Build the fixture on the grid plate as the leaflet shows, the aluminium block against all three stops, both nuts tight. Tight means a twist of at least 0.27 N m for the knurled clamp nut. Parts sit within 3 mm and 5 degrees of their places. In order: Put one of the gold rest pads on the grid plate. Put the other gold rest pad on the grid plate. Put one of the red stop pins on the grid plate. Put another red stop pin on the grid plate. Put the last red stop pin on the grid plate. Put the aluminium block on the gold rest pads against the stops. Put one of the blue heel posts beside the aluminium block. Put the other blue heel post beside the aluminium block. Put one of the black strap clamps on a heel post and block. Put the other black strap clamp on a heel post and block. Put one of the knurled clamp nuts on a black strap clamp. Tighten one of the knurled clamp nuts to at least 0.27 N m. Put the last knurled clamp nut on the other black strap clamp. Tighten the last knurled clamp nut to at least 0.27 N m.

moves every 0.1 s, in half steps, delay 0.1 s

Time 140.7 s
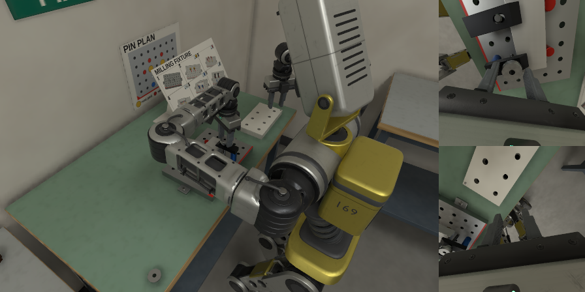C542 R560646471500600500596500527036e630606481 L509658431500600500432500573046e470604370

L500502500500382500500e500498500
L500500500500382500500
L500500500500382500500e500490498
L500500500500380500500
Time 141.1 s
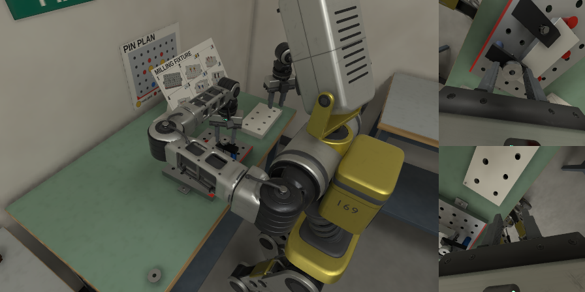C542 R560646471500600500596500527036e630605481 L509658431500600500400500504046e470604370

L500500500500380500500
L500500500500382498500
L500500500500382498500e500494500
L500500500500382500500
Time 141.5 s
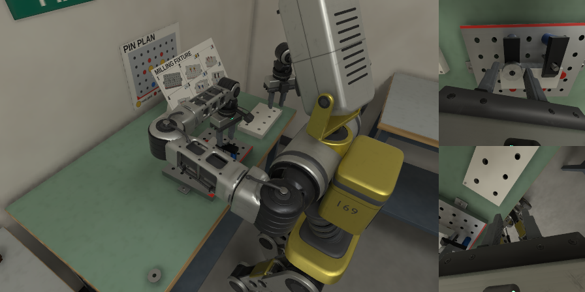C542 R560646471500600500596500527036e630606481 L509658431500600500435500424046e470603370

L500500500500382502500
L500500500500382500500e500492498
L500500500500382500500
L500500500500390500460
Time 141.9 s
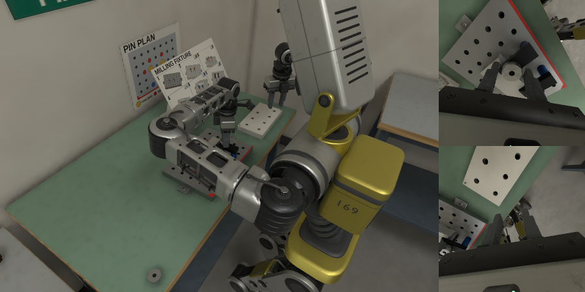C542 R560646471500600500596500527036e630606481 L509658431500600500519500402046e471601370

L500500500500432500460
L500500500500476500490
L500500500500496500490
L500500500500500500490
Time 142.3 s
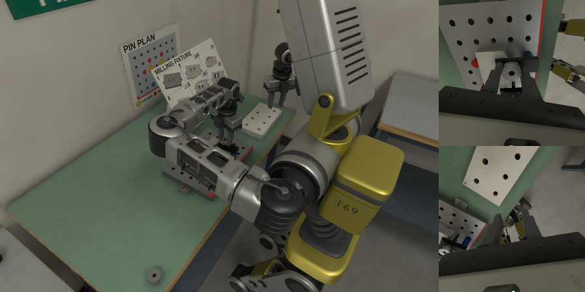C542 R560646471500600500596500527036e630606481 L509658431500600500566500425035e471601370

hold
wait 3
L500500500500550500500e500494498
L500500500500600500500
L500500500500616500500
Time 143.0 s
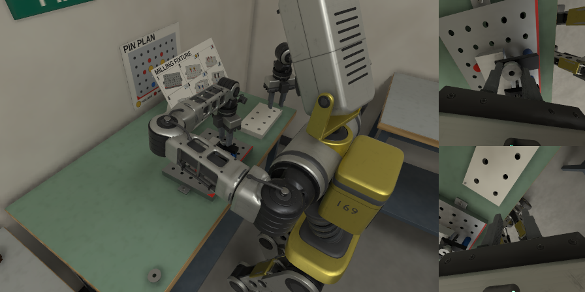C542 R560646471500600500596500527036e630606481 L509658431500600500545500410035e471600370

L500500500500618500500
L500500500500618500500e498506498
L500500500500618500500
L500500502500620500500
